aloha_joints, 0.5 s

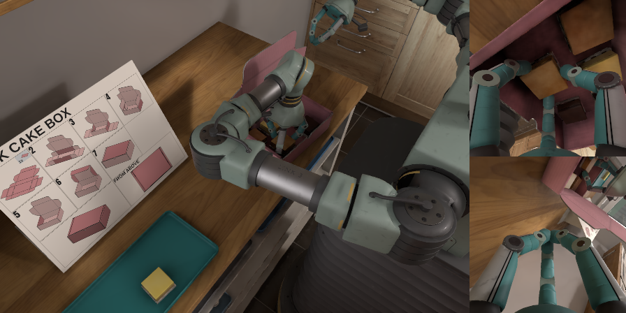R joints 77 70 -71 86 -71 88 85, 502 -321 1013, 14 80 -58, 10 58 81, 0, tips 0 -3 146, 2 7 147, -8 4 146. L joints 87 14 -87 111 -130 114 52, 407 -3 907, 0 0 -100, 99 -11 0, 48, tips 0 27 146, 31 -15 147, -31 -16 146. Torso joints 324. Base. Camera 103 619 1686, 37 -50 -78, -79 -61 1
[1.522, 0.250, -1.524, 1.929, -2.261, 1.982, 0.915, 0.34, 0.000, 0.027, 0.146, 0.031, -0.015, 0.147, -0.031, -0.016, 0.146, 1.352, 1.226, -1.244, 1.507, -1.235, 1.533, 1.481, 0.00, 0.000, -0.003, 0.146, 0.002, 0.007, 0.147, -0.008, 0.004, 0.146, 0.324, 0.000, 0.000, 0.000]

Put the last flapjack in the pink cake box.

[1.491, 0.246, -1.544, 1.924, -2.286, 1.959, 0.926, 0.24, 0.000, 0.025, 0.145, 0.021, -0.013, 0.145, -0.021, -0.014, 0.144, 1.352, 1.226, -1.244, 1.508, -1.234, 1.533, 1.481, 0.23, 0.000, 0.020, 0.130, -0.025, -0.015, 0.120, 0.022, -0.012, 0.122, 0.324, 0.000, 0.000, 0.000]
